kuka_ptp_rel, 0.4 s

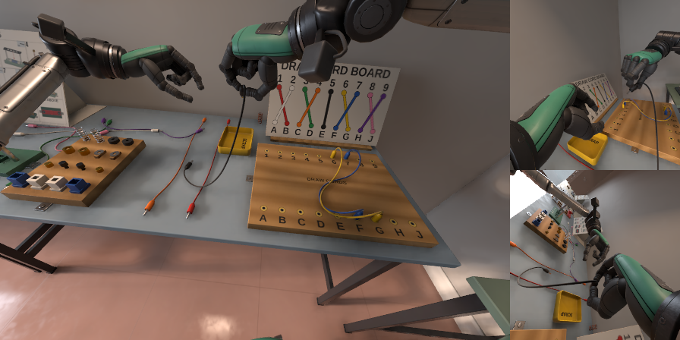R joints -26 125 63 117 95 -32 6, 561 -66 1043, 48 13 -87, 45 81 37, 2, tips 17 33 107, 18 56 109, 7 45 62, -10 43 56, -22 41 51. L joints 91 27 -47 59 128 -73 -31, 638 36 1019, -28 -70 -65, -46 70 -55, 12, tips 15 -28 125, 15 -66 126, 7 -44 74, -10 -40 66, -22 -39 59. Torso joints 127. Base. Camera 215 -18 1163, 70 -18 -69, -19 -98 6

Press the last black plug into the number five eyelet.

R: PTP_REL {A1 -2.86, A2 -7.35, A3 4.10, A4 -8.31, A5 27.91, A6 -22.00, A7 -19.63}
R: GRIP(0.0)
L: PTP_REL {A1 3.05, A2 6.66, A3 -9.50, A4 13.03, A5 -16.99, A6 3.92, A7 8.06}
L: GRIP(11.7)
